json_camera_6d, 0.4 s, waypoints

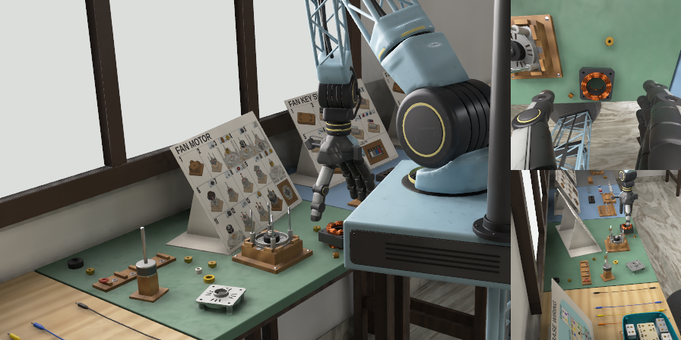R 208 80 1846, 5 96 28, 72 -23 65, 151, tips 0 -87 177, 30 91 179, 0 87 179, -30 92 177. Base. Camera 1524, -6 -96 -29
{"arm": {"position": [0.208, 0.080, 1.846], "rotation": [-0.688, -0.171, 0.705, 0.724, -0.230, 0.650], "gripper": 0.151, "thumb": [0.000, -0.087, 0.177], "index": [0.030, 0.091, 0.179], "middle": [0.000, 0.087, 0.179], "ring": [-0.030, 0.092, 0.177]}, "base": [0.000, 0.000, 0.000]}

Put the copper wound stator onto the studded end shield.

{"arm": {"position": [0.208, 0.085, 1.847], "rotation": [-0.688, -0.172, 0.705, 0.724, -0.231, 0.650], "gripper": 0.150, "thumb": [0.000, -0.087, 0.176], "index": [0.030, 0.085, 0.178], "middle": [0.000, 0.084, 0.178], "ring": [-0.030, 0.086, 0.178]}, "base": [0.000, 0.000, 0.000]}
